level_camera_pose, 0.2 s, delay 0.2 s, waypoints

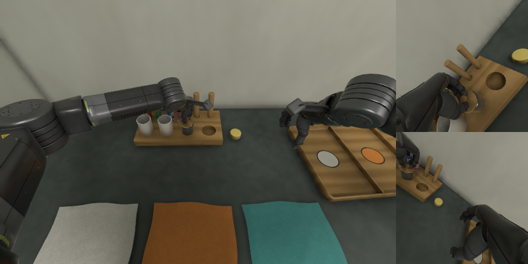R 264 387 344, 0 100 -1, -1 1 100, 66, tips 15 7 124, 23 87 126, 6 87 125, -10 40 66, -22 39 59. L -49 488 509, -8 100 4, -24 1 -97, 9, tips 15 -35 124, 24 -60 125, 6 -58 125, -10 -43 56, -22 -42 51. Base. Head 3 46. Camera 590, 0 74 67, 100 0 0
R566597336500600499499501600066t500500500i500500500m500500500r500500500l500500500 L488622377492600504476501403009t500500500i500500500m500500500r500500500l500500500 B500500500 E500500

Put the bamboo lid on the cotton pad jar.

R566597336500600500499500600066i501500500r500501499l500500499 L488622377492600503476501403000t501487496i499507498m500504498
